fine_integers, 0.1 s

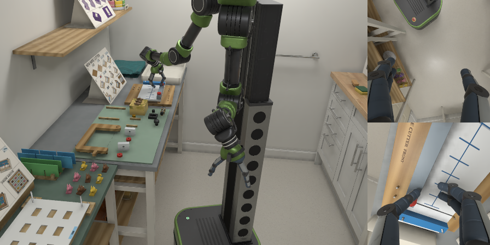R 275 -716 86, -1 0 -100, 96 29 0, 35, tips 0 -26 146, 12 26 146, -12 26 147. L 137 487 168, 0 -6 -100, -78 62 -4, 126, tips 0 75 145, 12 -74 147, -12 -74 147. Base. Camera 522 1501 949, -17 -87 -46, -98 18 3
27467,-71624,8585,-18742,-25151,38,3492,0,-2590,14551,1152,2591,14610,-1151,2633,14662,13698,48695,16784,13521,-28032,829,12610,0,7517,14544,1152,-7409,14653,-1151,-7409,14653,0,0,0

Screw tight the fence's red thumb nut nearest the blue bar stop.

28527,-73468,8613,-18698,-25235,27,3502,0,-2557,14495,1151,2640,14605,-1152,2616,14664,13705,48641,16806,13525,-28038,816,12610,0,7519,14542,1152,-7410,14652,-1151,-7410,14652,-13,10,-3
